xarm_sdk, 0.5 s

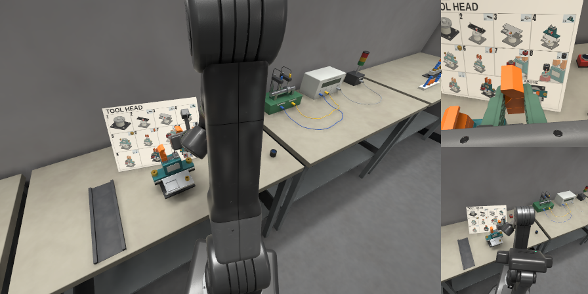R 478 253 244, 69 52 -50, 60 -80 0, 21. Base. Camera -87 12 736, 72 10 -68, 14 -99 0
arm.set_servo_cartesian([478.1, 253.2, 243.6, -179.9, -60.0, 36.8])
arm.set_gripper_position(166)
base.move(0.0, 0.0, 0.0)

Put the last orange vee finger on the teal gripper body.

arm.set_servo_cartesian([438.4, 269.9, 220.6, -179.8, -59.9, 36.6])
arm.set_gripper_position(0)
base.move(0.0, 0.1, 0.0)
